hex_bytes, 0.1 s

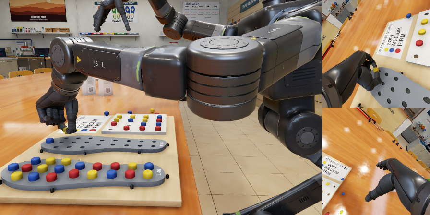R -180 -93 901, 0 100 0, -100 0 6, 96, tips 15 -12 123, 21 106 124, 4 106 125, -13 107 122, -28 104 102. L -240 197 558, 0 100 0, 74 0 -68, 4, tips 18 -33 107, 19 -59 108, 7 -45 63, -10 -43 56, -22 -41 51. Camera 230, 0 22 97, 100 -1 0

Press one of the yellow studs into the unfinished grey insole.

8008008008008008000008008008008008008008008008008008008008008008007FF7FF812800800800FFF800800800800800800800800800800800800800800800
